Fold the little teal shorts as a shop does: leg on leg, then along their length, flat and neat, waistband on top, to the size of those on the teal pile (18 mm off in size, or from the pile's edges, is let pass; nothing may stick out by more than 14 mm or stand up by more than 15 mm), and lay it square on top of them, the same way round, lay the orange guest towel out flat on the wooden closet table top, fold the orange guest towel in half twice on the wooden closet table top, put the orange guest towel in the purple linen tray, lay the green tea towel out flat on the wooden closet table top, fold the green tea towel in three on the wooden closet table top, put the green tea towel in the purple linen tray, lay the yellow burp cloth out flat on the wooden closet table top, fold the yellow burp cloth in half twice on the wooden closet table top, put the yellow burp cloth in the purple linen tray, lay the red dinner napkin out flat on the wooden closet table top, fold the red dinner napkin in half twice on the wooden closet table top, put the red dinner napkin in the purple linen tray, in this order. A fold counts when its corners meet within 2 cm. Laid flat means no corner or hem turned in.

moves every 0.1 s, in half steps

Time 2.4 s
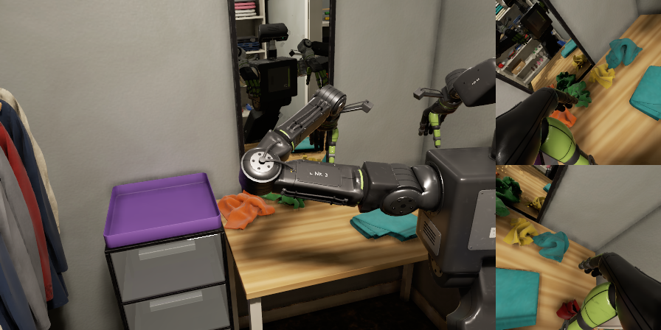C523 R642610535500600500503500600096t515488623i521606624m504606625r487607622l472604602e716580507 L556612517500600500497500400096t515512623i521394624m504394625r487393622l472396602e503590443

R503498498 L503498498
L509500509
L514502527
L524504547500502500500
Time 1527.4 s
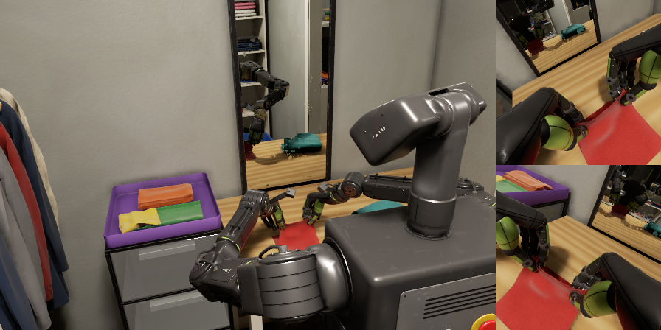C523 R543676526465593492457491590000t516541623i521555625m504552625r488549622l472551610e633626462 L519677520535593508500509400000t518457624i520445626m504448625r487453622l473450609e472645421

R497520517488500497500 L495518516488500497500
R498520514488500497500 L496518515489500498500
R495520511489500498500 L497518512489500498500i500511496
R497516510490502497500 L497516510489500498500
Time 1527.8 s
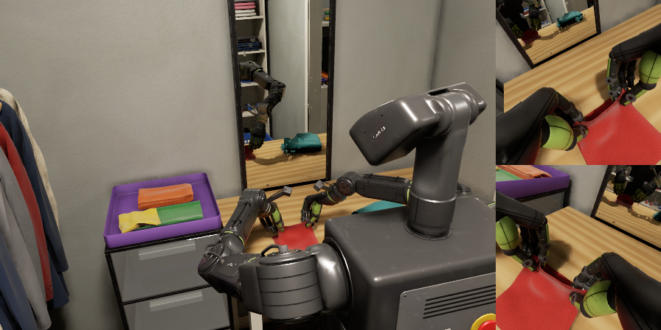C523 R542681529466593484456500590000t516541623i521555625m504552625r488549622l472551610e626627463 L518681524537593500500500400000t518457624i521445626m504448625r487453622l473450609e477643426

R499514508490502497500 L499514508490500497500
R498512507493500498500 L500514507493500498500
R499514506494500499500 L500512507494500499500
R501512504494500499500 L499512506494498499500
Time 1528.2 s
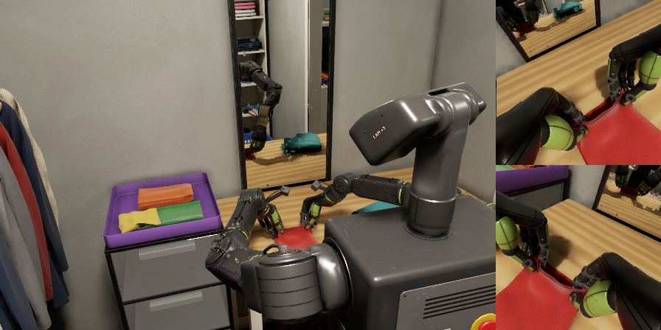C523 R542685531468592478457506590000t516541623i521555625m504552625r488549622l472551610e620628463 L518685525538592494500494400000t518457624i522445626m504449625r487453622l473450609e481641429

R500510503494500499500 L501510504494498499500
R500508503496500498500 L501508502496500501500
R500504500 L500504500497500500500
R502500499499500498500 L500502500
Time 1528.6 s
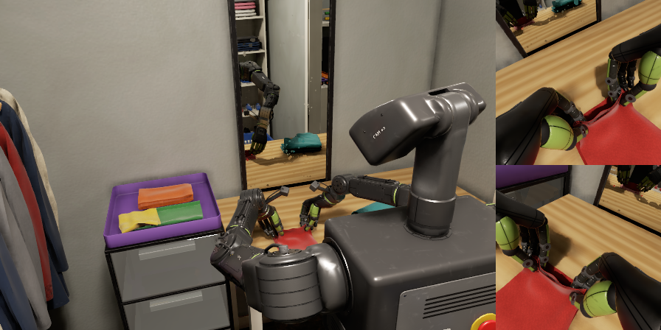C523 R541687532469592476457509590000t516541623i521555625m504552625r488549622l472551610e615629463 L518687526539592492500491400000t518457624i522445626m504449625r487453622l473450609e484640431

R500498497 L499498498500500500500
hold
hold
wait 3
R502496496 L501496494
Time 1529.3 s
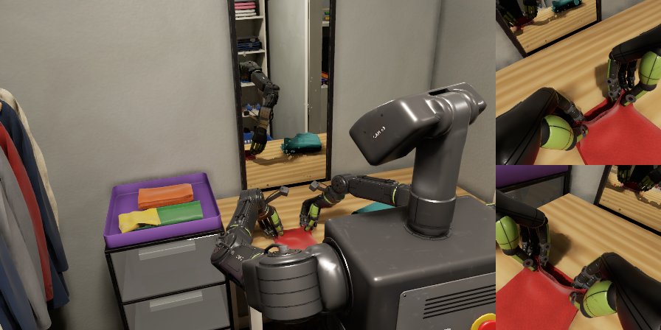C523 R541687532469592476457509590000t516541623i521555625m504552625r488549622l472551610e615628463 L518687526539592492500491400000t518457624i522445626m504449625r487453622l473450609e485639431

hold
R502496496
R502496496
hold
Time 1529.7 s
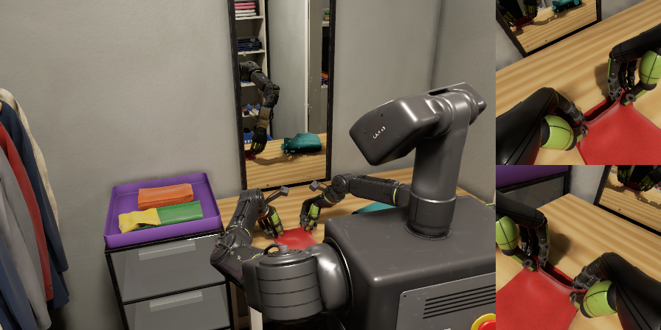C523 R542687532469592476457509590000t516541623i521555625m504552625r488549622l472551610e615628463 L518687526539592492500491400000t518457623i522445626m504449625r487453622l473450609e484640431

hold
R502500499 L500500500
R500502500 L500502503
R498506501 L498506504
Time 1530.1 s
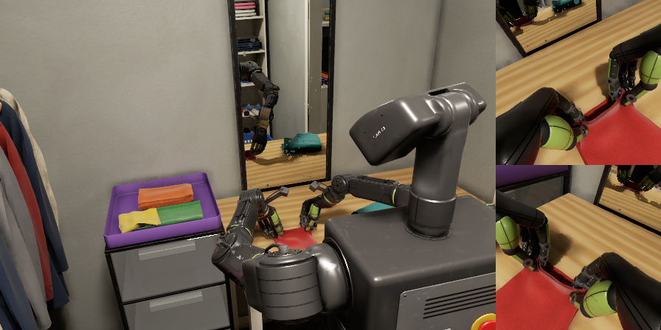C523 R541687532469592475457509590000t516541623i521555625m504552625r488549622l472551610e614629463 L518687527539592492500491400000t518457623i522445626m504449625r487453622l473450609e485639431

R498508504 L498508504
R498506504501502502500 L498508504
R500504503 L498504504503502500500
R501504502503502500500 L500502503504502502500
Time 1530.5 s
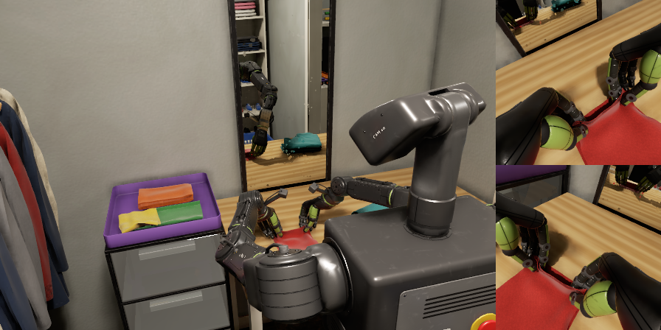C523 R541689534468592476457509590000t516541623i521555625m504552625r488549622l472551610e612629462 L517689528539592492499492400000t518457623i522445626m504449625r487453622l473450609e487639432

R500504500506500501500 L500502500504500502500
R502502499 L500502500504500502500
R503500498503500500500 L499500498503500500500
L500498497
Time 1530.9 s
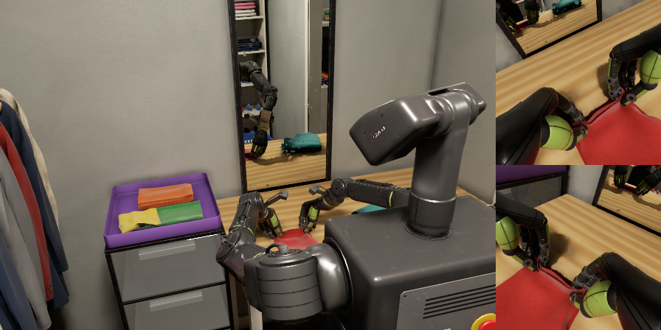C523 R541690534468592479457506590000t516541623i521555625m504552625r488549622l472551610e612630462 L517690529538592494499494400000t518457623i522445626m504449625r487453622l473450609e488639432

hold
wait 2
R500498497503500500500 L500498497503500500500
R500498497506500501500t500504499i499497499m500500499r500501500l500501500 L500498497506500501500t498489496i499509497m501502499r500498500l500499500
R500498497510500503500t499499500i499500499m500503500r499505500l500505500 L500498497510500503500t497498498i499503498m500498499r500494500l499495500
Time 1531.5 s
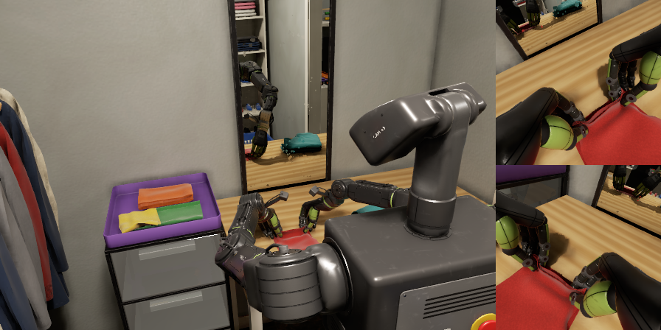C523 R541690534467593481457503590000t516541623i521555625m504552625r488549622l472551610e613631462 L517690529537593497499497400000t518457624i522445626m504448625r487452622l473450609e487640432

R499496498512500503500t499493501i500505500m500508501r500507500l499510500 L502496499512500503500t497507500i499498499m500493500r499490500l499491500
R500496500514500502500t499492501i500506500m500508501r500511500l500508500e517500503 L502496499514500502500t497510501i499495499m500491500r500489500l500489500
R500496500514500502500t499491501i500507501m500507501r500510500l500507500e516498501 L502498499514500502500t497511502i500494500m500491501l500491500
R498496501515500504500t500494500i500505500m500505500r500508500l500507500 L500498500515500504500t499509501i500493501m500493501r501492500l500493500
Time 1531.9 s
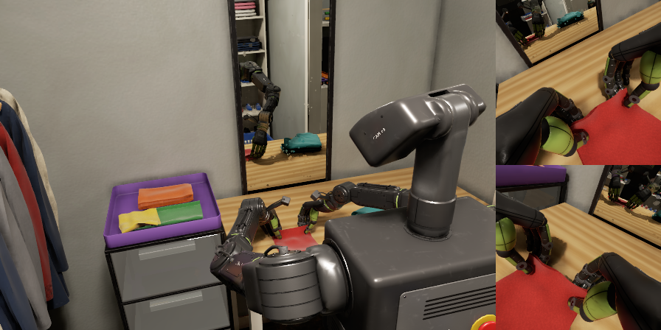C523 R540690536465593491457493590014t515532624i521562626m504561626r487561622l472561610e617631462 L517690530535593506499507400013t515467625i521439625m504439625r487441622l472438609e484644429

R498496501515500504500t500495500i500504500m500505500r500506500l500507500 L502496503514500502500t500506500i500494500m500495500r500493500l500493500
R498498501512500503500t500494500i500505500m500506500r500506500l500508500 L502498503512500503500t500506500i500494500m500495500r500492500l500493500
R497496502512500503500i500505500r500505500 L502494503512500503500t500504500i500496500r500495500
R497496502512500503500t500493500i500507500m500506500r500507500l500507500 L501494504514500502500t500506500i500494500m500494500r500493500l500493500
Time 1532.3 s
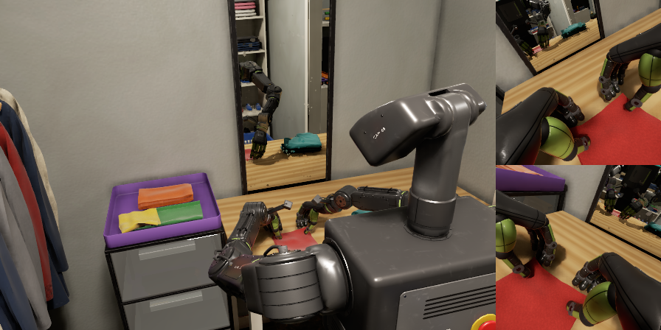C523 R540690537463593501458482589028t515525624i521568625m504568626r487569622l472571610e620632462 L517690532533593516499518402027t515474625i521432625m504432625r488431622l472429609e483647426

R498494501512500503500t500496500i500504500r500504500l500504500 L501494504514500502500l500495500
R498494501514500502500t500493500i500507500m500507500r500507500l500507500 L501494504512500503500t500508500i500493500m500492500r500493500l500493500
R497494502513500501500i500504500l500504500 L502494503511500502500t500505500i500496500m500496500r500496500l500496500
R496492501510500503500t501493500i500506500m500506500r500506500l500506499 L502494503511500502500t500507500i500494500m500494500r500494500l500494500
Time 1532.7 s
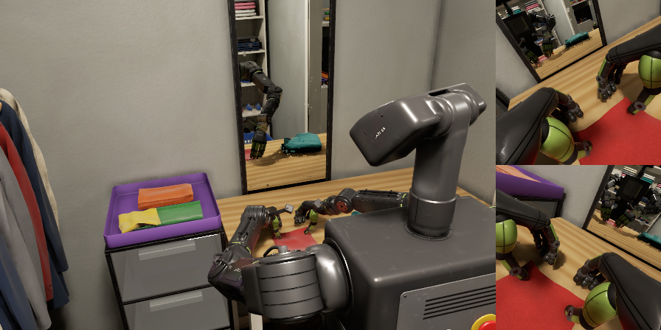C523 R539689539462592508458475587040t514519624i521574625m504575626r487575622l472577610e621633461 L518689533531592523498525403040t515481624i521426625m504426625r487425622l472423609e482648425

R497490500510500503500i500504500r500504500 L501492502510500503500m500496500
R499484498507500502500t500495500i500505500m500504500r500504500l500504500 L501486502508500501500t500505500i500495500m500495500r500496500l500496500e496496501
R499478498506500501500t500496500i500504500m500504500r500504500l500504500 L503478500t500504500i500496500m500496500r500496500l500496500
R500474497 L500474497503500500500
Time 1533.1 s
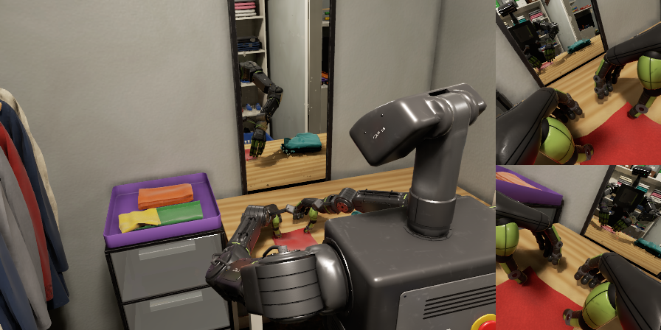C523 R538686539461591513458470586051t515514624i521580625m504580626r487580622l472583609e622633461 L518686534531591528498530405051t514486624i521420625m504420625r487420622l472417610e481648424

R505472496503500500500t500498500i500502500m500503500r500503500l500502500 L498472494504500502500t501502500i500498500m500498500r500497500l500498500
R511464492504500502500 L492464489
R518458487t500498500i500502500m500502500r500502500l500502500 L489456481503500500500t500502500i500498500m500498500r500498500l500498500
R524452482503500500500e541482502 L484452475503500500500t500502500
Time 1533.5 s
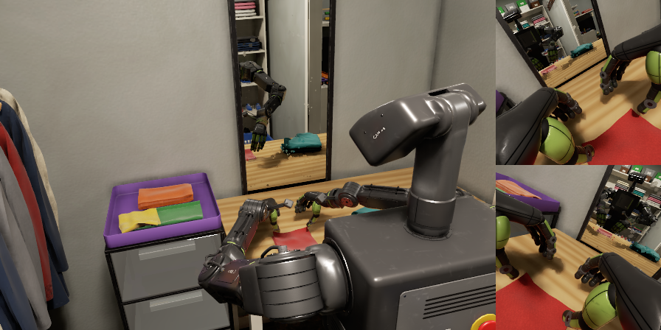C523 R541679538460590515458468585055t515512624i521582625m504583626r487583622l472585609e628632461 L516679532530591530498532405055t515488624i521418625m504418625r487417622l472415609e477647422

R529452482t500498500i500502500m500502500r500502500l500502500e544478500 L483452473t500502500i500498500m500498500r500498500l500498500
R528458484503500500500t500498500e539482499 L481456474502500499500
R523466488i500502500 L485464479503500500500t500502500i500498500m500498500
R513480491 L489482485
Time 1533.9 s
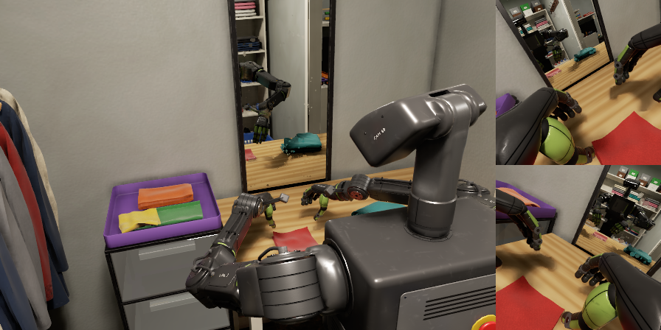C523 R547671535460590516459466585059t515510624i521584625m504584626r487584622l472587609e637628461 L512670527529590532498534406059t515490624i521416625m504416625r487416622l472413609e471647419

R506488495 L495490494t500501500
R502494496
hold
L500496497
hold
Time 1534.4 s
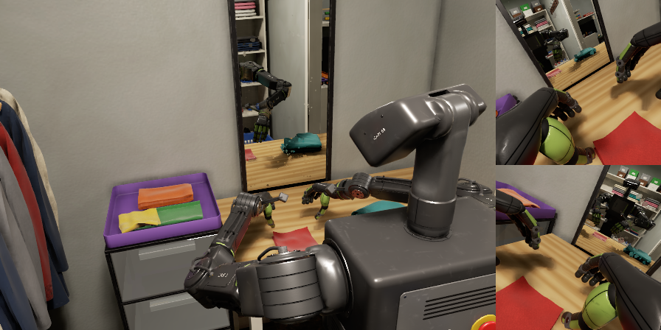C523 R547670535460590516459466585059t515510624i521584625m504584626r487584622l472587609e638628461 L512670527529590532498534406060t515491624i521416625m504416625r487416622l472413609e470647418

hold
hold
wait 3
R503502483500498497500t500498500i500501500m500501500r500502500l500501500 L505502486500502503500t500501500i500499500m500499500r500498500l500499500
R506508468500496493500t500496500i500503500m500504500r500504500l501501500 L509508471496504505500t500503500i500497500m500497500r500496500l500497499
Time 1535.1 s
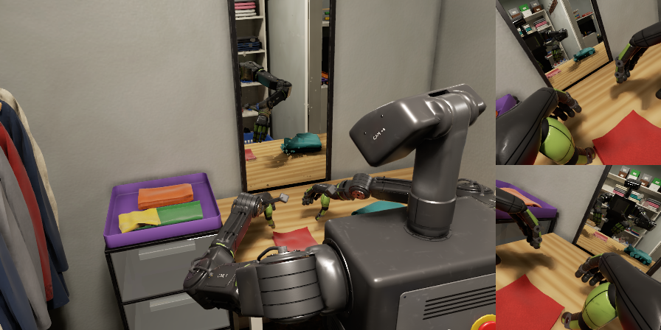C523 R547671533461591516457467584061t515509624i521585625m504585626r487585622l472587609e638628461 L512671525528591531497533406061t515491625i521415625m504415625r487415622l472413609e469647418

R507514452496494488500 L513514453491506509500
R507516442494492485500t500496500i500504500m500504500r500504500l500504499 L516518444488508511500t500505500i500496500m500496500r500496500l500496499
R508518440494492482500 L515520442488508514500
R509520444494492482500t500496500i500504500m500504500r500504500l500505499 L514522445488510514500t500505500i500496500m500496500r500496500l500497499
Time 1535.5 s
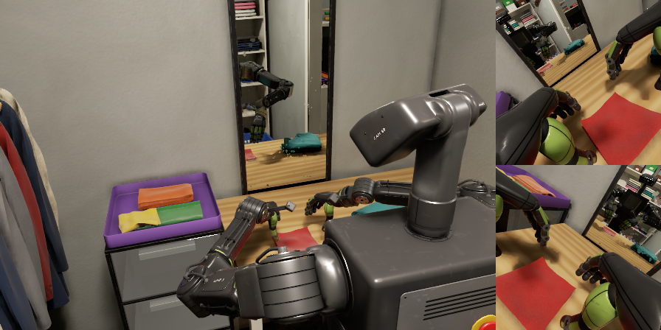C523 R549675522471595511450475583069t515505624i521589625m504589626r487590622l472591608e643628459 L515675514522595522489525404070t515496625i521411625m504411625r487410622l472408608e466648414

R507520448494490482500l500503499 L514522448487510512500t500503500l500498499
R506520454494490482500t500495500i500504500m500504500r500504500l500504499 L512520452487508512500t500504500i500496500m500496500r500496500l500497499
R505520459493490483500t500497500 L511518457488508514500
R504518462494490485500t500496500i500504500m500504500r500504500l500503499e495486506 L510518463488510514500t500504500i500496500m500496500r500496500l500497499e495488504
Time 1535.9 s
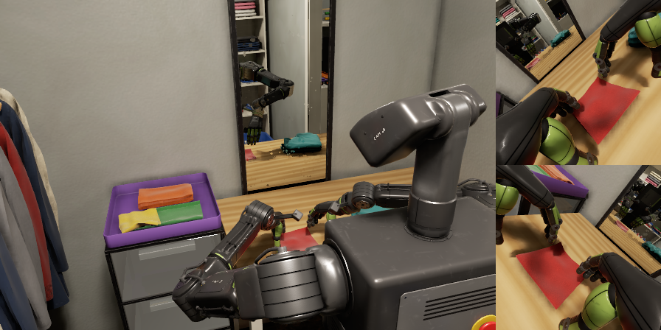C523 R551680512483598505441486580078t515500624i521593626m504593626r487594622l472595607e644627459 L517680504513598512481514403079t515500625i521407625m504407625r487406622l472405607e464649411

R502516466495490484500l500502499 L510518470488510514500i500497500l500498499
R502516472494492482500t500496500i500504500m500504500r500504500l500504498 L508516474488508514500t500504500i500496500m500496500r500496500l500497498
R499518476494492482500 L509516479487508512500i500497500
R500516483495490484500t500497500i500503500m500503500r500503500l500503499 L507516485487508512500t500503500i500497500m500497500r500497500l499496498
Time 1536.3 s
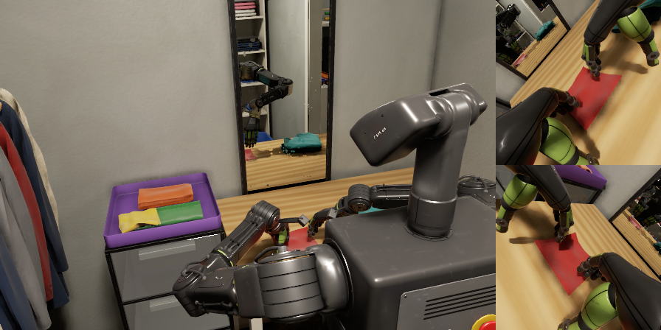C523 R552684506496600500435497576087t515496624i521598625m504597626r487598622l472599605e642625461 L518684499504600502474503404088t515505624i521402625m503403625r487402622l473405607e464647413

R500516490495492486500 L504516492490508510500l499496498
R499518496496496491500 L502514496493506508500
R498518497498498494500 L500514497
R500516497 L502514499
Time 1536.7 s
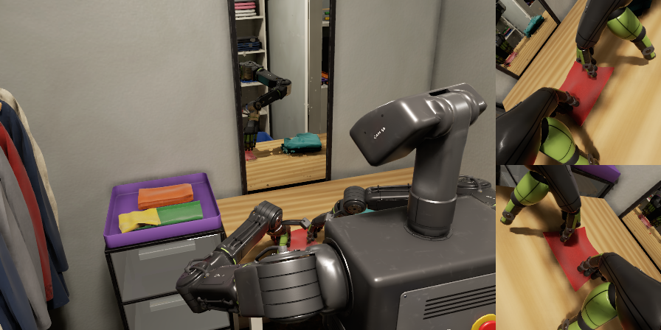C523 R552688506502600498432503574090t515494624i521599625m504599626r487600622l473599605e638625462 L518688498500600498470498405090t515506624i521401625m503401625r487400622l473404606e466646415

R502514499 L502516499
R502514499 L502514499
R500510497 L499512498
R500506497 L499508498
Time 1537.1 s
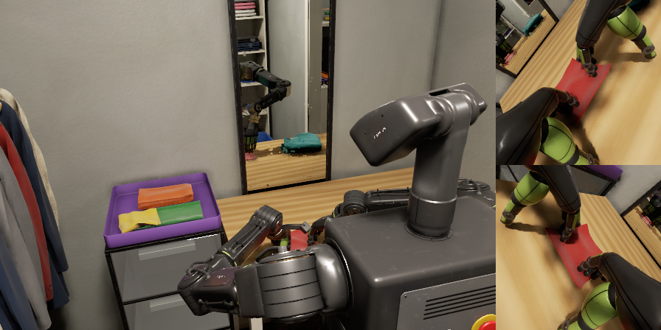C523 R552691506502600498432503574090t515494624i521599625m504599626r487600622l473599605e638626461 L518691498500600498470498404090t515506624i521401625m504401625r487400622l473404606e466648414

hold
R500502497
Lm501499500
L500500497498500501500
Rm501501500
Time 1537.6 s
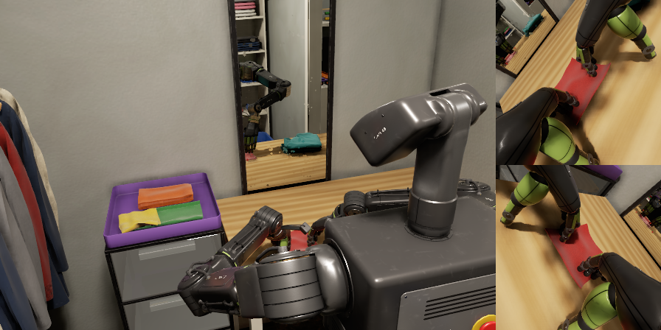C523 R552691506502600498433502574090t515494624i521599625m504599625r487600622l473599605e638627461 L518691498499600498471498404090t515506624i521401625m504401625r487400622l473404606e467648414

hold
hold
R501502494 L501500494
R503502490 L503502490
R504502485 L504502485
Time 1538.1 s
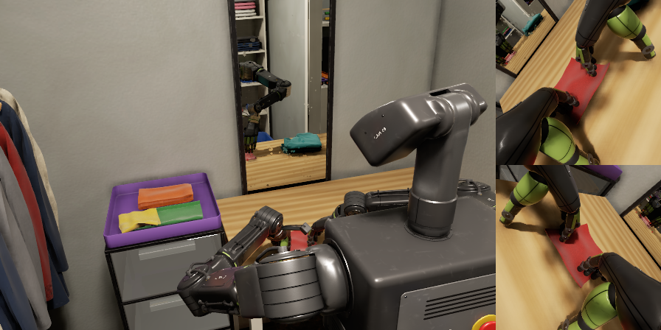C523 R552691505502600498433502574091t515494624i521599625m504600625r487600622l473599605e638627461 L518691497499600498470498404091t515506624i521401625m504400625r487400622l473404606e466648414

R505502479 L503502480
R506502478 L503502478
R506502478m500498500 L503502478m500502501
R506502478 L503502478
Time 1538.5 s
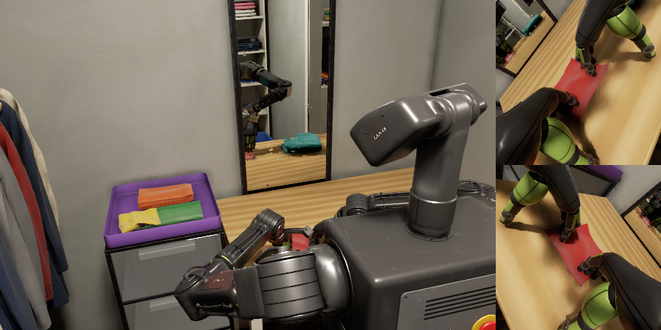C523 R553691501502600499433502574091t515494624i521599625m504601625r487600622l473599605e640627460 L519692494499600498470498404092t515506624i521400625m504399625r487400622l473404606e465649412

R506502478m500497500 L503502478m500503501
R506502478 L505502479
R506502481m500497501 L505502479m500504500
R507502480i499500500 L503502478m500504500
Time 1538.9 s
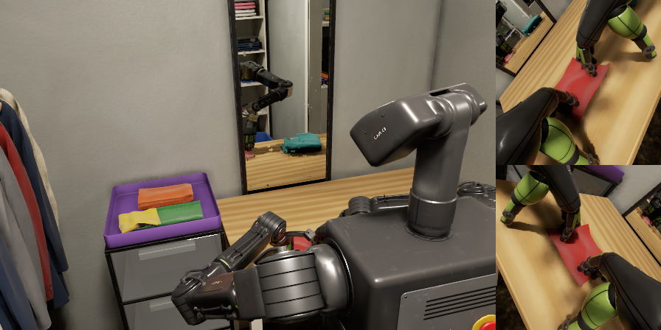C523 R554691497501600499432502574091t515494624i521599625m504600625r487600622l473599605e642628459 L520691490499600498470498404091t515506624i521400625m504399625r487400622l473404606e463650409

R506502478 L503502478m500504500
R506502478 L503502478
R507502480m501497501 L506502478m500503501
R507502480e509496499 L506502478
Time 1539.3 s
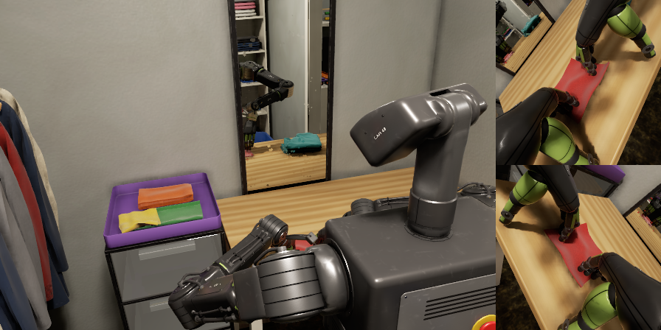C523 R555691494501600499432502574091t515494624i521600625m504600625r487600622l473599605e644629459 L521692486499600498471498404091t515506624i521401625m504400625r487400622l473404606e462651407

R506502478499498498500m501496501e507496500 L506502478
R505502479e506498498 L503502478498498501500m501503501
R505502479497500500500i501500500 L502502476
R505502479m500497500 L503502478
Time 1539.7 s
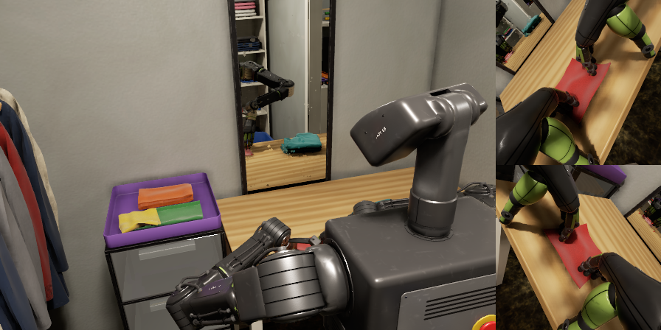C523 R556691490501600499432502573090t515494624i521599625m504599626r487600622l473599605e646628458 L522691482499600499471498404090t515506624i521401625m504401626r487400622l473404606e461651405

R506502478t500501500m500499500r500496500l500498501 L503502478t500499500i500501500m500501500r500504500l499500500
R506502478500500500500i500499500r500500499l500501500 L505502479502500499500t500494501i500503501r500506500l500501501
R506502481 L503504480505500496500t500499500i500501500m500500499r500502500l500499499
R503504483501500502500m500499500r500502500 L503506483509500496500i500499500m500501500r500497500l500496498
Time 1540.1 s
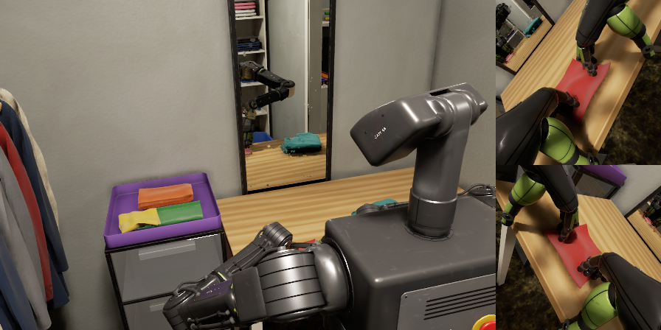C523 R556691486501600499432501573089t515495624i521599625m504599625r487599621l473598606e648629457 L522692478500600501471501404087t515503625i521402626m504400625r487405622l473405607e460652402

R502504486502500503500m500498500 L502508486512500496500t500501500i500499500r500499500l500499500
R503506488505500504500 L503510488515500497500t500501500r500498500l499498499
R506506488508500507500 L503510488516500495500i500501500
R505508486510500510500 L503510488516500495500m500503501
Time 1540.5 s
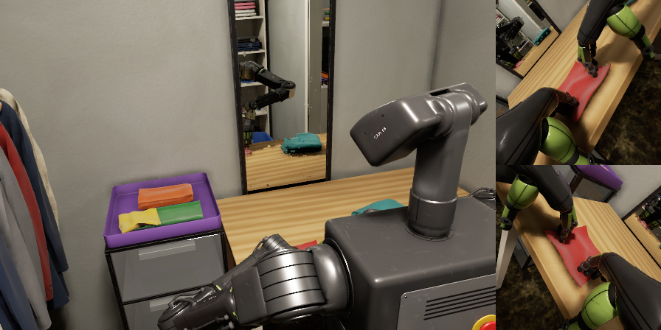C523 R557692484497600504432495573088t515495624i521599625m504599625r487600622l473598606e650631455 L523694476503599512472513405090t515505625i521401626m504399625r487402622l472402605e458655395

R505510486511500512500r500499500 L503510488518500494500t500501500i500499500m500501501r500502500l500501501
R505510486511500512500 L503510488518500494500t500496501i500502501m500502501r500504500l500503502
R504510485513500511500 L503510488515500494500t500501500i500501500m501500500r500501500l500501501
R505512486514500512500m500497500 L502510489515500494500t500494501i500504501m500502500r500502500l500502501e495510469
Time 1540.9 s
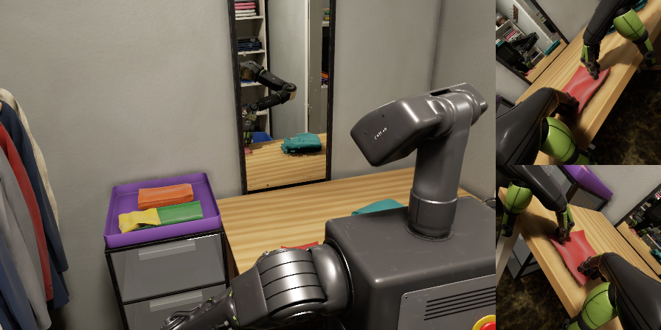C523 R557694482488598513433482572088t515495624i521599625m504599625r487599622l473598606e655637450 L524695474507597525473526407088t515503625i521401626m504399626r487404622l472403606e457658387

R505512486512500513500t500501500m500498500r500496500l499498501 L501510487518500494500t500501499i500501500m500503500r500497500l500498499
R503510488512500513500i500499500r501500500l499501500 L502510486518500494500t500495501i500503501m500502500r500501500l500501500
R503510488514500512500r500501500 L503508488516500495500t500503499i500501500m500502500r500498500l500498499
R503510488514500512500r500502500e514522475 L503508490516500495500t500494501i500504501m500502500r500502500l500501500
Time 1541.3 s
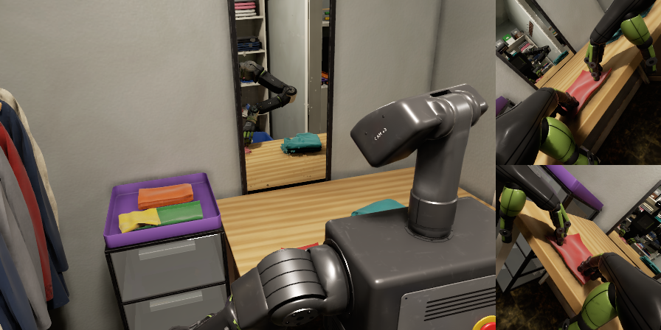C523 R557696480479595523435469570087t515496624i521599625m504599625r488598622l472598606e659643444 L524697472511592537474539412086t515501626i521401626m504400625r487404622l473405607e457661379

R505510489512500513500i500498500m500497501 L503510490518500494500t500503499i500502500r500498500l500496498
R503508490512500513500 L503510490518500494500t500497500i500502500r500502500l500499500
R503508490514500512500i500498500 L503510490518500494500t500504499i500501500r500498500l499495498
R502508489514500512500 L503508490518500494500t500497500i500503501m500502500r500503500l499500500
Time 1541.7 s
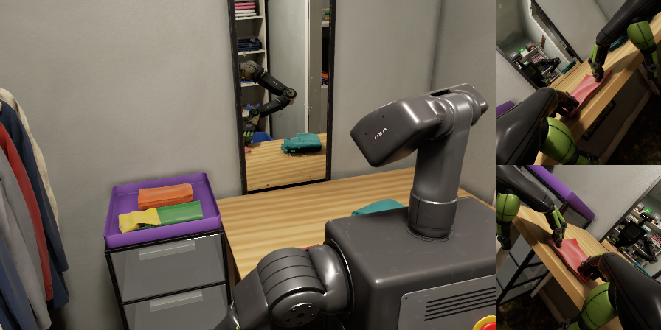C523 R557697479470590532439456566086t515496624i521597625m504598626r487598622l472599605e661648438 L525699471515586549476552418084t515500625i521401625m504401625r487404622l473404606e461666371

R503508490514500512500i500498500m501497500r500499500 L503508490518500494500t500503499i500501500m501500500r500501500l499500500
R503508490514500512500 L504508492519500496500t500497500i500503500m500501500r500503500l500502501
R501510492514500512500i500499501 L504508492519500496500t500503500i501501500m500501500r500497500l500498499
R500510490515500514500 L505506494518500494500i501502500
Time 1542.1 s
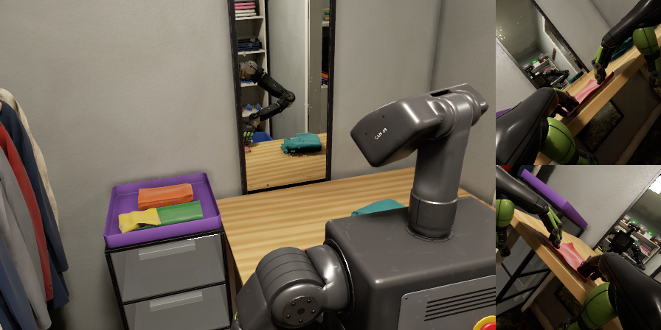C523 R557699477462583541443444561085t515496624i521597625m504596625r487598622l472599605e663654431 L526700470518577561478563426084t515500625i521402625m504402625r487405622l472404607e469672360

R500510490513500515500l500499500 L502506493518500494500m500501500r500498500
R500508493512500513500 L502506493518498494500i500502500
R500508493514500512500m500499500 L502508493518498494500
R501510492514500512500i500499500 L502508496519500496500
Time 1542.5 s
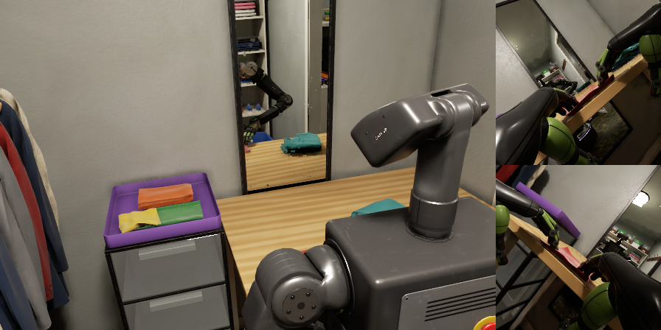C523 R557700476454574549450433554085t515496624i521597626m505596625r487598622l472597606e663661422 L527701469521568570481573435085t515503625i521403625m504403625r487403622l473404607e484678350

R501510492514500512500t500501500i500501500r500497500l500498501 L502508496518500497500t500501500i500501500r500503500l499500500
R500510493514500512500t500505501i500499500m500498500r500495500l500496502 L501508494515500497500t500497501i500504501m500501500r500506500l500503501e589514477
R499510496514500512500t501500500i500501500m499500500r500499500l500499501 L502508493514500495500t500501500i500501500m501500500r500501500l500499500e581510485
R498510494514500512500t500504500i500498500m500498500r500497500l500498501 L502506493511500495500t500497500i500503500m500501500r500503500l500501500e563506491
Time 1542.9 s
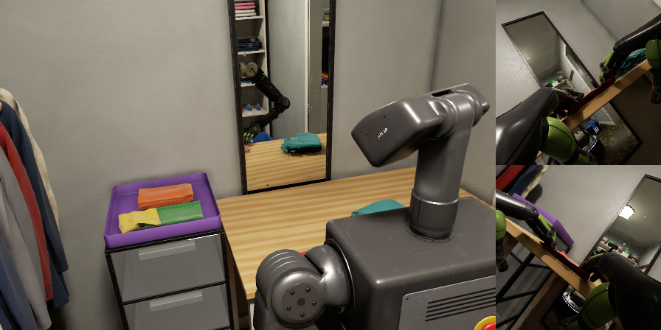C523 R557702475448564556456423547083t515499625i521598626m504597625r488594622l472595607e662665416 L527703468523558578483581444084t515502625i521403625m504403625r487407622l473408608e503681345

R500508493512498513500t500507501i500496501m500497500 L502504493509498496500t500491501i500507501m500503500e545502494
R498506494510498510500t500509501i500494501m500496500 L501504494506498498500t501484501i500511501m500505500e532500496
R498504497508500507500t500496499i500499500m500499500r500504500l500503499 L501502494504500499500t500503499i500500501m499500500r500495500l499494498
R498502497r500505500 L500504497i500499500m500499500
